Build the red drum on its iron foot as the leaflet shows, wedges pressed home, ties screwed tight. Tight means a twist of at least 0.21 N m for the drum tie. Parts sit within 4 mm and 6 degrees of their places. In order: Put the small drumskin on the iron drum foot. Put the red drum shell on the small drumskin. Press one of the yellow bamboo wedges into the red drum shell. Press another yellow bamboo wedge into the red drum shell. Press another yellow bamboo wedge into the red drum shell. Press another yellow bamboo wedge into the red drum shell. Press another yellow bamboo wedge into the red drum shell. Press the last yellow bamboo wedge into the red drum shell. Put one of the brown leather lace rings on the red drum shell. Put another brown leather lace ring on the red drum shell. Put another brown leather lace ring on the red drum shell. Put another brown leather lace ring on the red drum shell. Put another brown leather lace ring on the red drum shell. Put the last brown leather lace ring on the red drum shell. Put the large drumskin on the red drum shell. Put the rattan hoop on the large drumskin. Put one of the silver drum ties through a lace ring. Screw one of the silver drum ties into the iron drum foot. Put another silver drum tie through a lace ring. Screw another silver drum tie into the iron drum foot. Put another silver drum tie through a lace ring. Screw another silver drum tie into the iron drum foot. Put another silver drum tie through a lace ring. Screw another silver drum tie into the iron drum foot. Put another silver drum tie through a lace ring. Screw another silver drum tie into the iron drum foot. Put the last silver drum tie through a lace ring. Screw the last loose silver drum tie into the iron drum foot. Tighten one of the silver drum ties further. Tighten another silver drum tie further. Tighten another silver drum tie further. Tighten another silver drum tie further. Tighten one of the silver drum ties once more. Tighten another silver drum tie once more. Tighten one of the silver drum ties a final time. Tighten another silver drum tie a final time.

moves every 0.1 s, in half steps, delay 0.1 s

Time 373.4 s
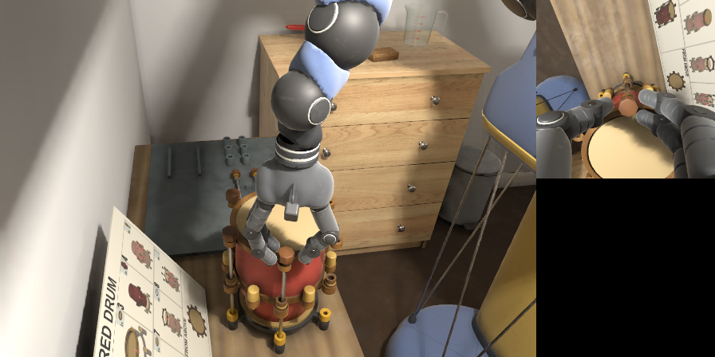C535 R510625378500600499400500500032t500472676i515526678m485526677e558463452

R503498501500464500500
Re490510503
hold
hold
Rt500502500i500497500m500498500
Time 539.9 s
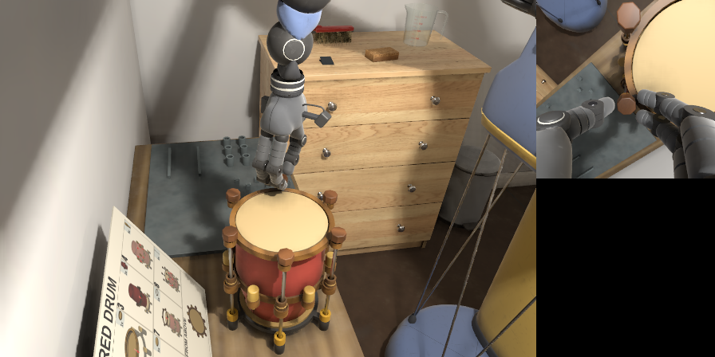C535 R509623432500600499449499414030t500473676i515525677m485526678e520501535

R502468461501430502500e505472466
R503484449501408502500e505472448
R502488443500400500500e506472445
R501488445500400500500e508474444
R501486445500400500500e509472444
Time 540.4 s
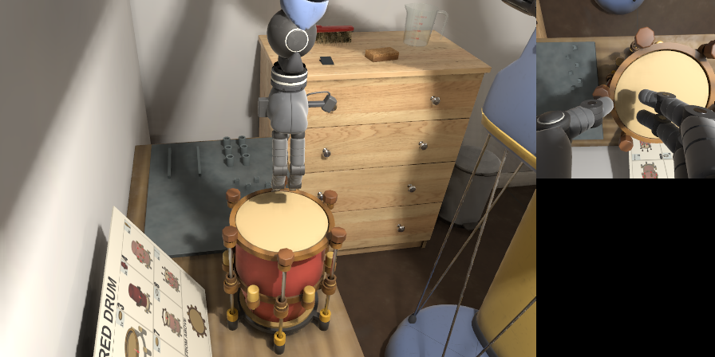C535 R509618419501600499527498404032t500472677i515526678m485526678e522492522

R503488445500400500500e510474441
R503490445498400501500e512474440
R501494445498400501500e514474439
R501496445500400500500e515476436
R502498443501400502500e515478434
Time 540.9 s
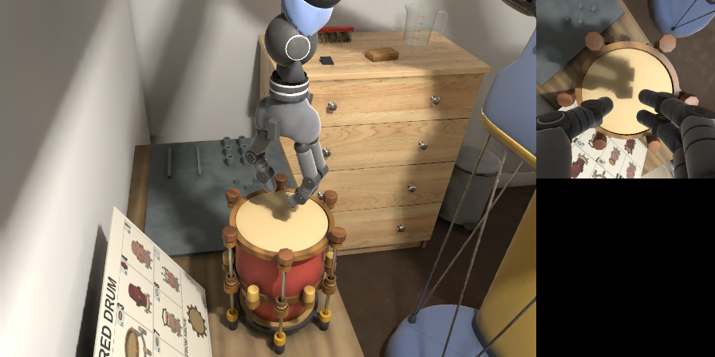C535 R509616405502600499594498465032t500472677i515526678m485527678e526484504

R502500443499400503500e519478432
R504504442498398501500e523478430
R503504440498396501500e525480426
R503506440498394501500e526482424
R502508443500394500500e530484422
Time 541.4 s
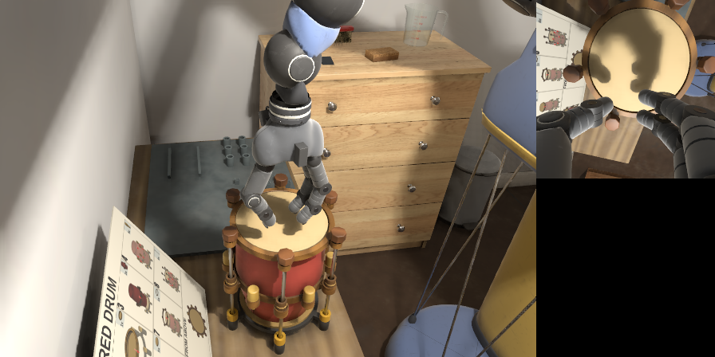C535 R509618389502600499582499557032t500472677i515526678m485527678e533477484

R502508443498398501500e532486423
R504514446498406501500e521502435
R503520453498418501500e502526452
R503528471498450501500e490534471
R502532490498482501500
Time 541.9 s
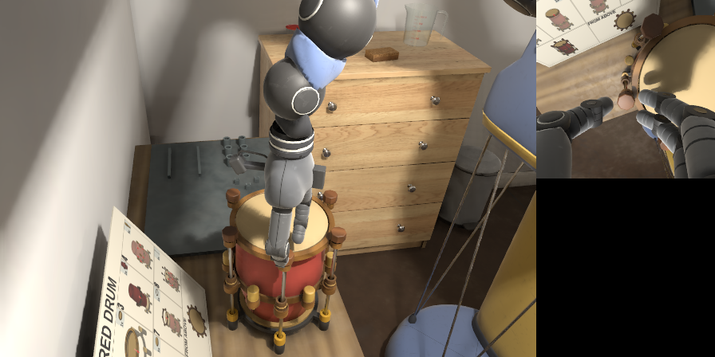C535 R509623377502600500519499598032t500472677i515526678m485527678e538478469

R502520499
hold
hold
hold
hold
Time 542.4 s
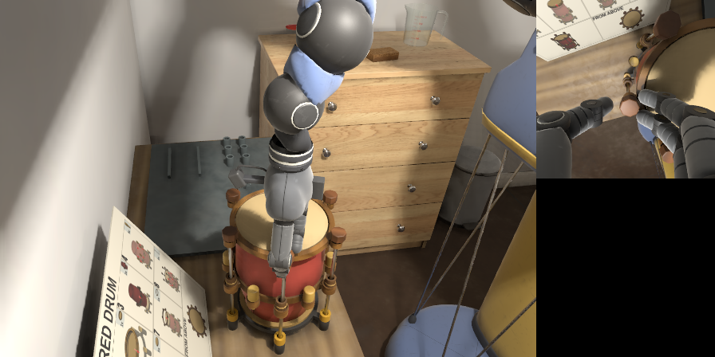C535 R509626377502600499518500598032t500472677i515526678m485527678e537480469

Rt500509500i500492500m500493500
Rt500502499i500499500m500500501
Rt500506498i500496499m500496499
Rt500508497i500494498m500494498
Rt500511496i500491497m500491497
Ri500493498
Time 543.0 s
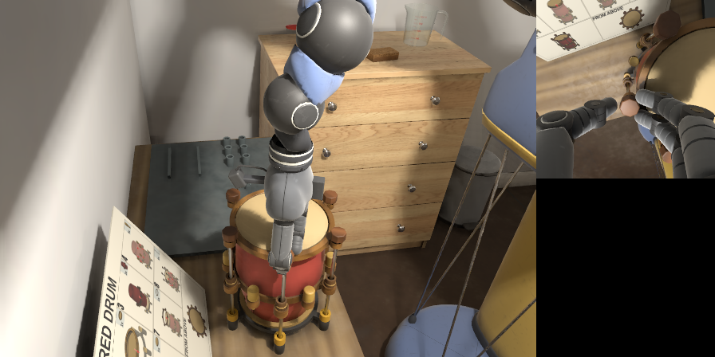C535 R509626377502600499518500598019t500481675i515521677m485523677e536480469

Rt500506498i500494498m500492498
Rt500504499i500495499m500494498
R501496497501510502500m500493498
R502498499501532502500t500506498i500494498m500492498
R502498499500558500500t500507498i500493498m500491498
R500498500500584500500
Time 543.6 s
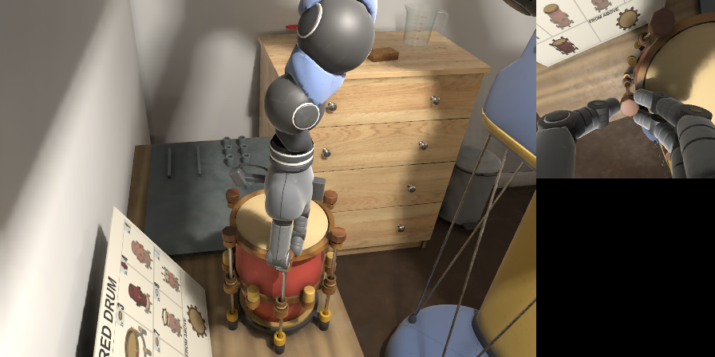C535 R509626377501600500534500594017t500482675i515520677m485522677e534483471

R500498500500600500500
R501498502500604500500t500507497e471546522
R503498501500604500500
R503498501500604500500m500492497
R503498501500604500500e474548520
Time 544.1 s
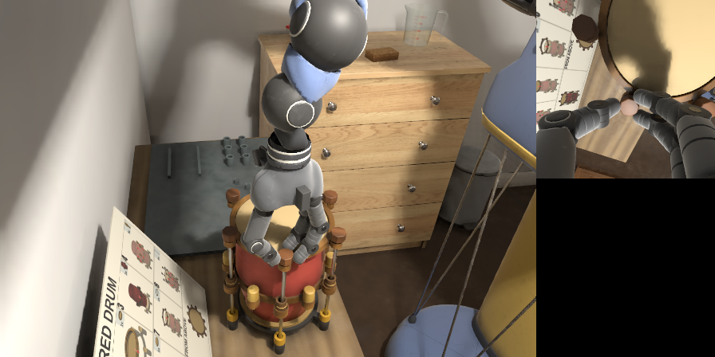C535 R508626378501600499595499531016t500482675i515519677m485521678e527494478

R504498500500604500500
R506498499500604500500e480544513
R506498499500604500500
R506498499500602500500
R505498497500600500500e486542507
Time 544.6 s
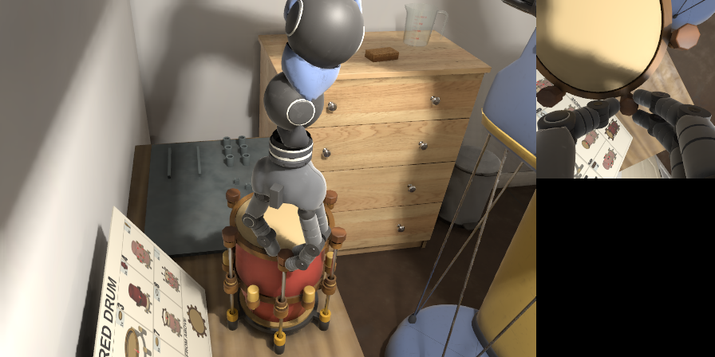C535 R508626379501600498580498439016t500481675i515519677m485520677e521505483

R505498497500598500500
R507498496499600498500
R505498497499600498500e488538504
R504498495500598500500t500510497m500495499
R506498495500594500500e495522498
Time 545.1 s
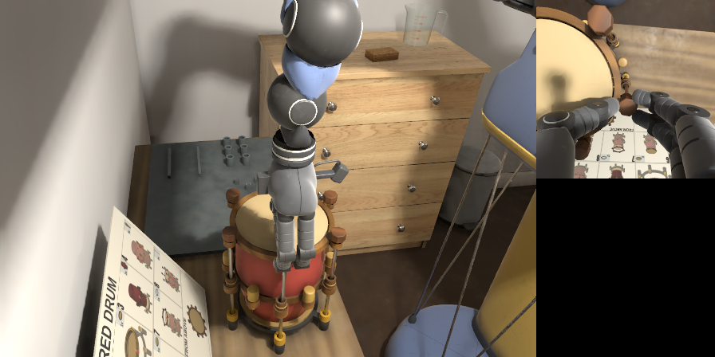C535 R509626379501600498500498400016t500480675i515518677m485520677e518514485

R504498495500576500500e503496492
R503498496500554500500i500498499m500494498e509476486
R503498496500528500500
hold
hold
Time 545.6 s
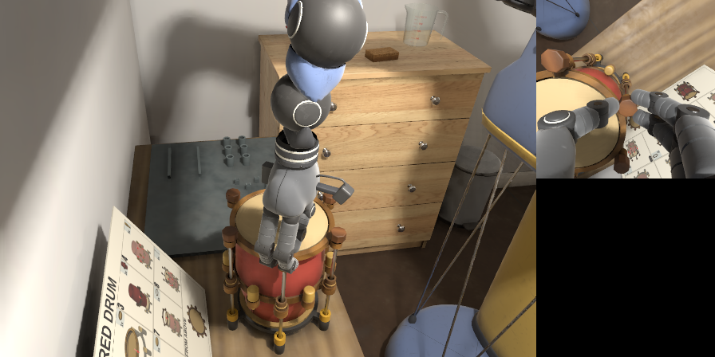C535 R510626379500600499452499412016t500480676i515516676m485521678e519511484

hold
hold
Rt500507498i500499500m500495499e503494496
Rt500502500i500499500m500499500
Rt500499500i500501500m500501500e505486493
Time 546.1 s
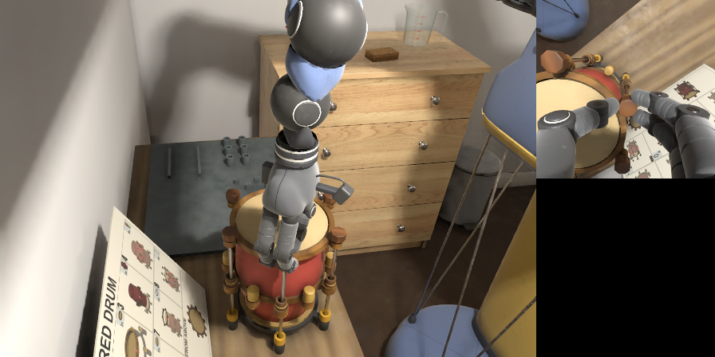C535 R510626379500600499452499412017t500479676i515517676m485521678e520510484

Rt500498500i500503500m500503500
R502498499t500497499i500504500m500504500
Rt500497499i500505500m500505500
Rt500497500i500503500m500502500
Rt500497500i500504500m500501500
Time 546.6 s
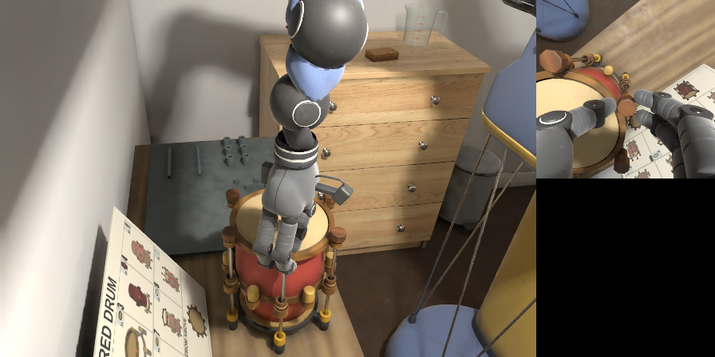C535 R510626378500600499452499412026t500475676i515521676m485526678e520508483

R502490499500498500500t500498501i500504501m500501500e504490498
R499468503500490500500t500498500i500504501e511466499
R495454512501472502500t500498500i500503501e514454509
R488462524500442500500t500499500i500502501e512454519
R480480535500418500500
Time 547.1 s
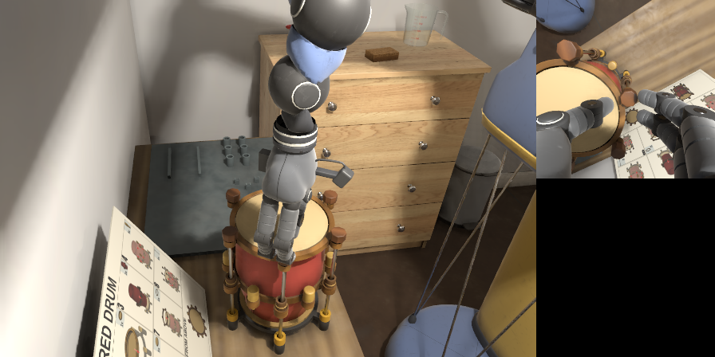C535 R508619381500600498473498404032t500472676i515526678m485527678e523499486

R477488539500412500500
R478490536500416500500
R477488534500416500500
R478490536503410501500
R476490537501406502500
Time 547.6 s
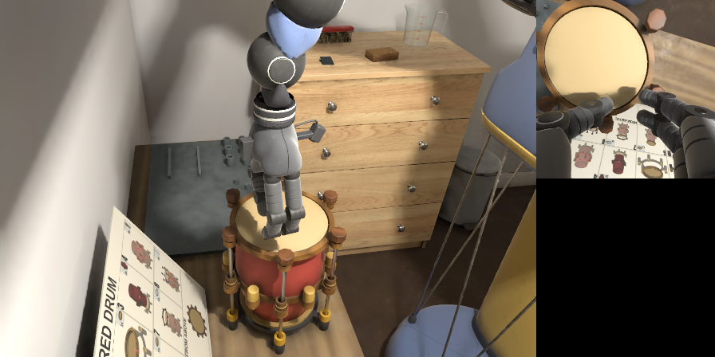C535 R501617392501600498552498415032t500472676i515527678m485527678e525490493

R477492539500404500500
R475494540500404500500e514468513
R475498540501404502500e516466505
R474500538501404502500e515468503
R476504537500404500500e515472503
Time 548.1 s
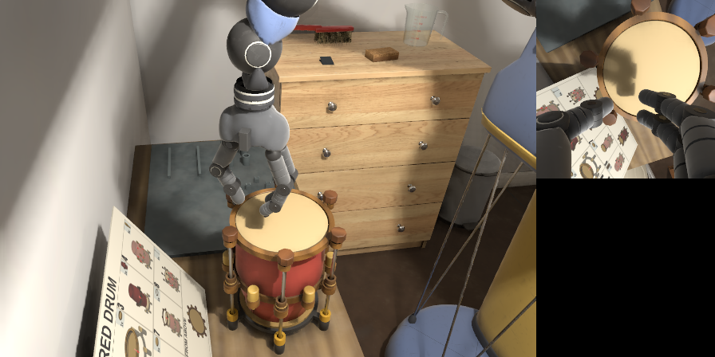C535 R494617403501600499599498488032t500472676i515527678m485527678e529480497

R476504537500406500500e516472501
R477506539500406500500e515476499
R475506540501404502500e514476497
R477512539501406502500e512480494
R477518534500410500500e510486488
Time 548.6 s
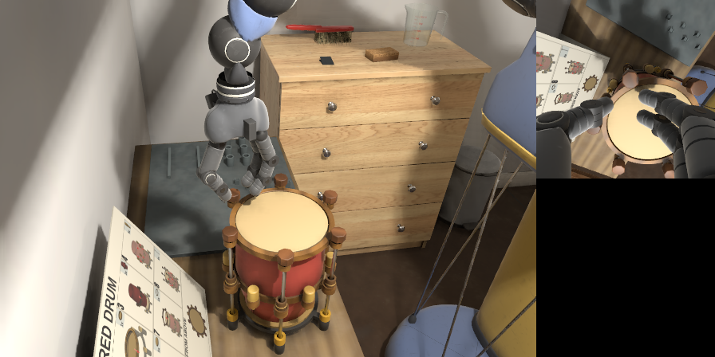C535 R487619413501600499572499569032t500472676i515527678m485527678e534472497

R484526526500430500500e499504494
R493530513498464501500e481528507
R499526503498488501500e475538513
R502514499e483528506
Re493514499
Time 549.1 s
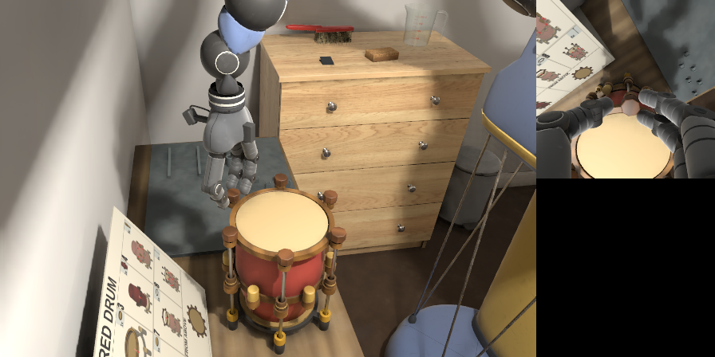C535 R484626417502600499545500589032t500472676i515527678m485527678e532476498

hold
hold
hold
Rt500502500i500497500m500497500
Rt500510500i500489500m500489500e492512502
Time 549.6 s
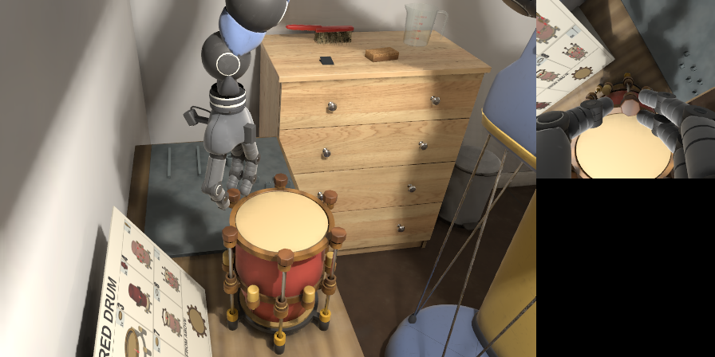C535 R484626417502600499546500589031t500472676i515526678m485526678e532476498

Rt500502500i500499500m500499500e488518506
Rt500502499i500498499m500498499
Rt500503498i500497498m500496498
Rt500508497i500493497m500492497
hold
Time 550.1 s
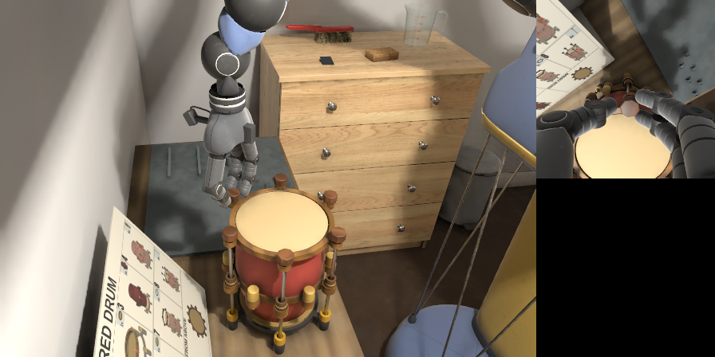C535 R484626417502600499546500589020t500480674i515522677m485523678e531477500

Rt500507498i500491498m500490497
R503496496501502502500e494512501
R503496496501522502500m500490497e478536523
R501496497500546500500t500506498
R500496500499572498500
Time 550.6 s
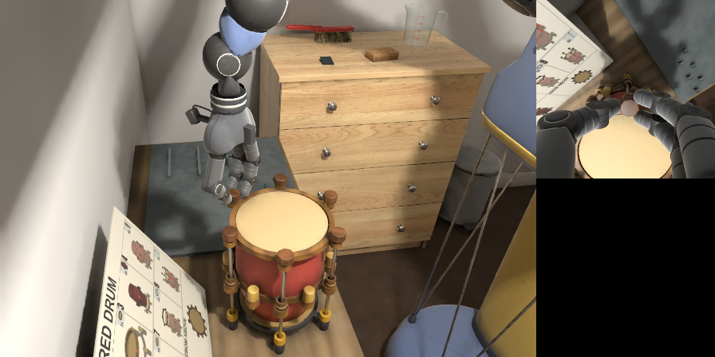C535 R484626418501600499559500580016t500482674i515520677m485522677e528481504

R502496499500592500500
R502496499500602500500
R502498499500604500500m500491498
R504498498500604500500e480546522
R504496498500606500500
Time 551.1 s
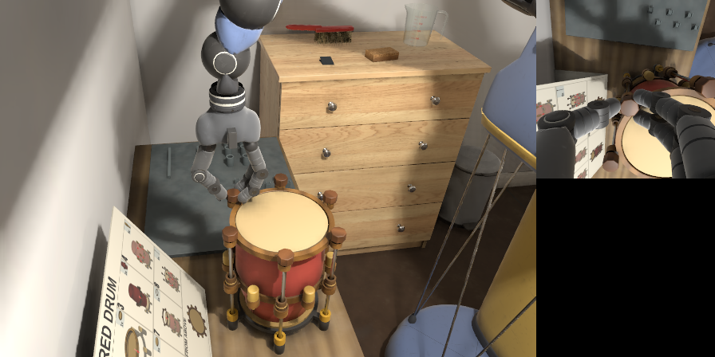C535 R484626419501600499600499503016t500482674i515519677m485521678e522492512

R504498498500604500500
R504498498500602500500e484540517
R505498497500600500500
R504498495500600500500
R504498495500600500500e488538513
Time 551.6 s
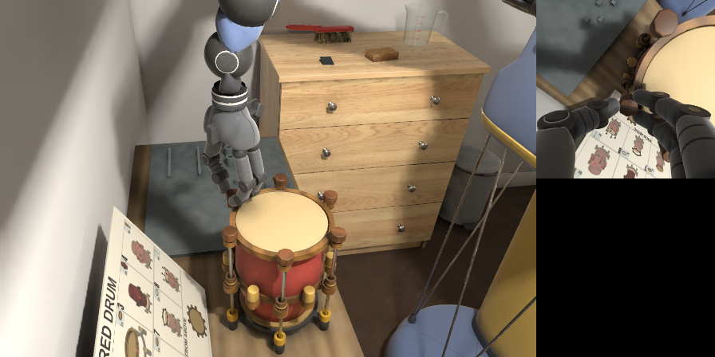C535 R485626419501600498561498421016t500481675i515519677m485520678e518502518

R504496495500600500500
R504498495500600500500e490534507
R504498494500600500500
R504496494500600500500
R504498494498594501500t500510496i500496498m500495498e494524505
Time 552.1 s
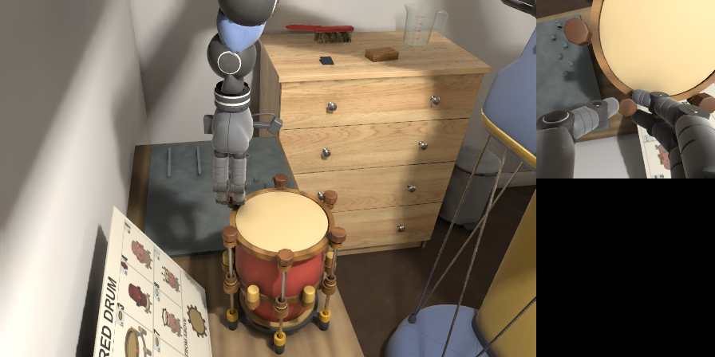C535 R486626419500600499474499403016t500479675i515518677m485519677e516511520

R504498495498580501500e504484494
R504498495500562500500e507472487
R503496496500534500500
hold
R501498497t500511496i500498500m500493498
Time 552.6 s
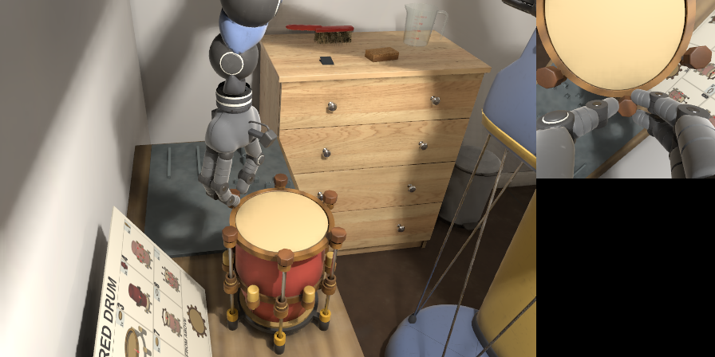C535 R486626419500600499435499424016t500479675i515516676m485520677e517507519

hold
Rt500508498m500495499
R501496497t500502500i500499500m500499500
Rt500499500i500501500m500501500
Rt500498500i500502500m500502500
Rt500497499i500504499m500504499
Rm500504500
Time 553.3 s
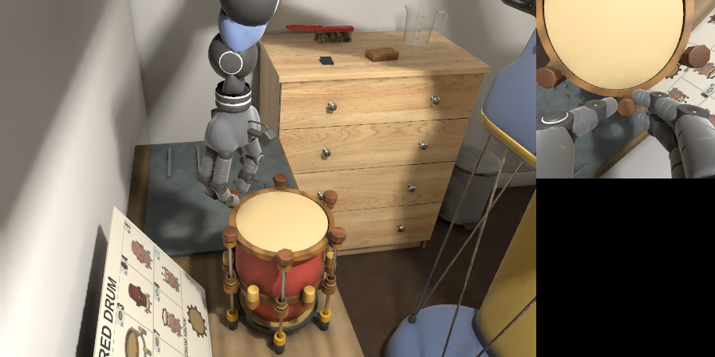C535 R486626419500600499434499425021t500477676i515518677m485522678e517507519

Ri500503500
Rt500499500i500503500
R504492498500498500500t500498501i500504501m500502500
R507472496500492500500t500498501i500505501e505482497
R512458494500478500500t500498501e513456491
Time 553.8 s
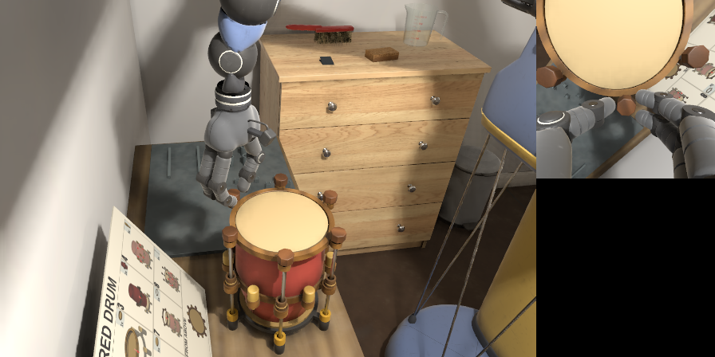C535 R486624419500600498436499423028t500474676i515524677m485526677e518505519

R528466484500446500500t500498501i500503501m500501501e516452483
R540484477500416500500e512464476
R545496475501404502500i500501501e510472472
R543498474501400502500e512470471
R545498475500400500500e511472469
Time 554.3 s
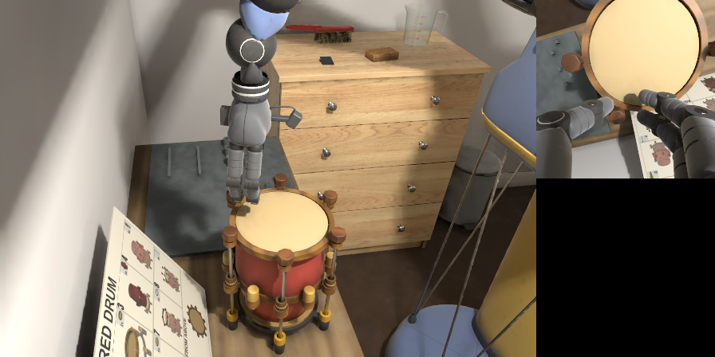C535 R495620413500600498504498400032t500472677i515527678m485527678e522494513

R545496475502400499500e513470469
R545496475500400500500e514470466
R544498473500400500500e516470465
R544496473500400500500e518470464
R544498473500400500500e518472461
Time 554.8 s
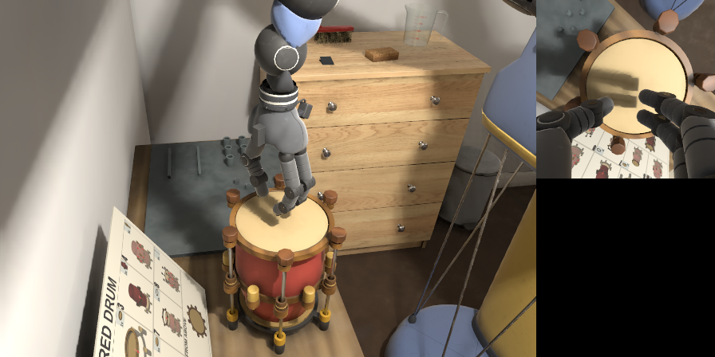C535 R507620406501600499583499444032t500472677i515527678m485527678e526484504

R543498474500402500500e520470460
R546498472500402500500e523468457
R544496473500400500500e523470457
R546496472500400500500e525470456
R544498473500400500500e528470454
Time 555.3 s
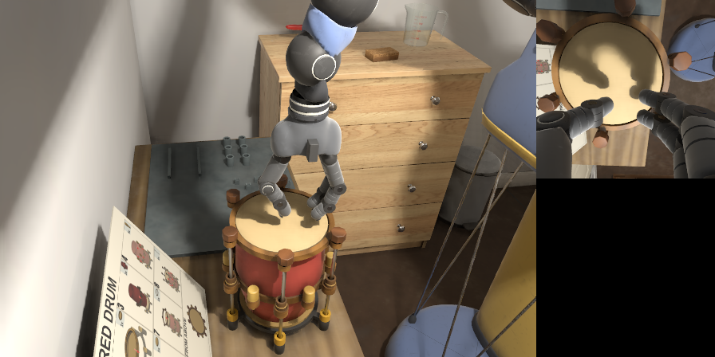C535 R518620399501600499594499534032t500472677i515527678m485527678e533474492

R544498473500402500500e530472453
R544496471500402500500e532470452
R544500473500402500500e532472452
R543508474500412500500e526482455
R535516480500428500500e518494460
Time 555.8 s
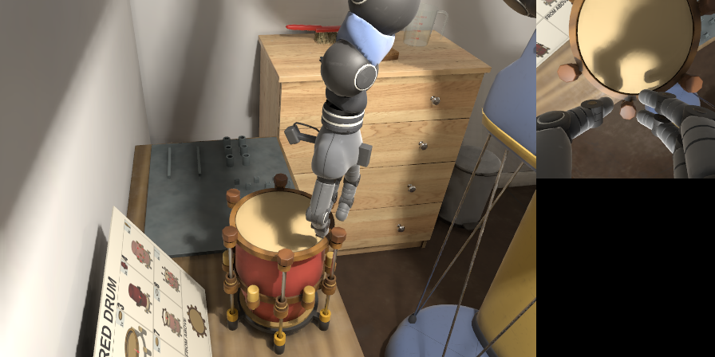C535 R530621392501600500532500595032t500472677i515527678m485527678e543465479

R519524488499458498500e502508474
R509528495499486498500
R503518501
hold
hold
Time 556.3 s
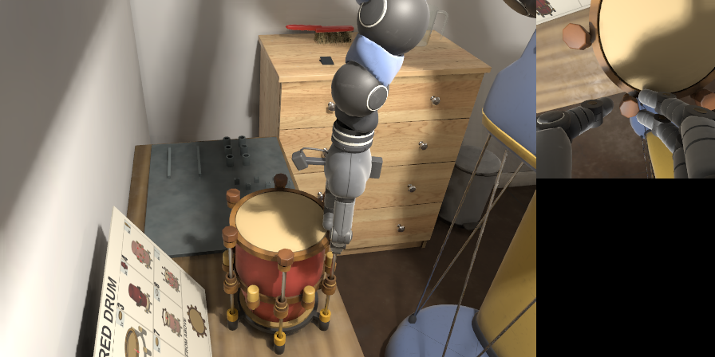C535 R532626390502600500514500599032t500472677i515527678m485527678e543467475

hold
hold
Rt500501500i500499500m500498500
Rt500509500i500491500m500490500
Rt500502499i500498499m500498499
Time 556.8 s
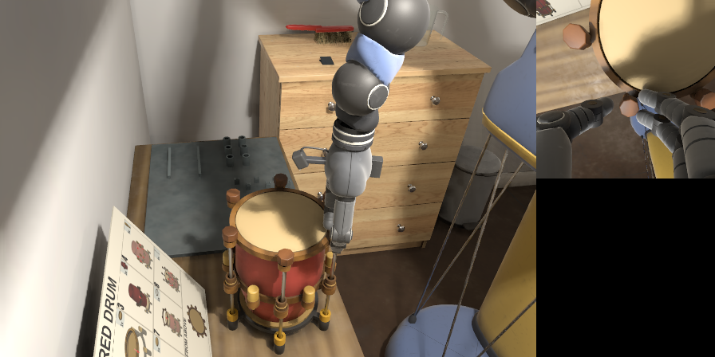C535 R532626390501600500514500599028t500474677i515525678m485525679e543467475

Rt500506498i500496498m500495498
Rt500507497i500495498m500493497
Rt500510497i500493498m500491497
hold
Ri500495499m500491497
Rt500504499i500497500m500492498
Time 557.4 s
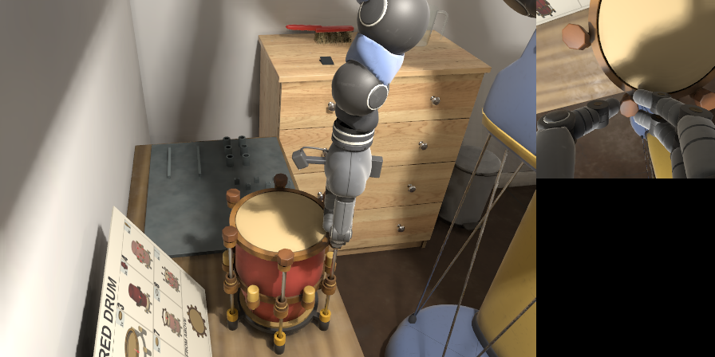C535 R532626390501600500514500599017t500481675i515519676m485522678e543467475

R501498497500514500500
R501498497500536500500t500505499i500496499m500491498
R502498499500564500500t500506498i500495498m500490497
R500498500500586500500t500507497i500494498m500489497e471534522
R500500500500598500500
